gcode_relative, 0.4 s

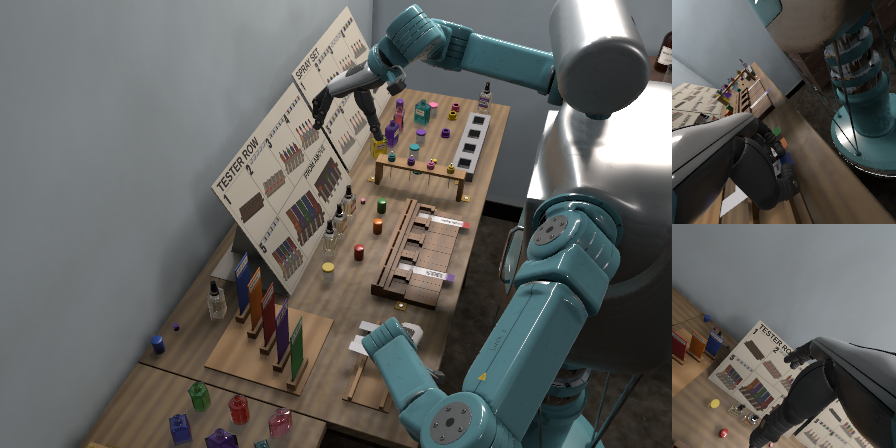R 482 14 379, 0 0 -100, 100 0 0, 96, tips 15 -12 123, 21 106 124, 4 106 125. L 284 226 18, 0 0 -100, -4 100 0, 5, tips 17 -32 106, 18 -62 108, 6 -42 73. Base. Camera 148 934 1030, 27 -69 -67, -93 -36 0

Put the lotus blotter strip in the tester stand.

T2 G91 G1 X5.2 Y-49.5 Z51.1 A0.0 B0.0 C0.0 S4.3
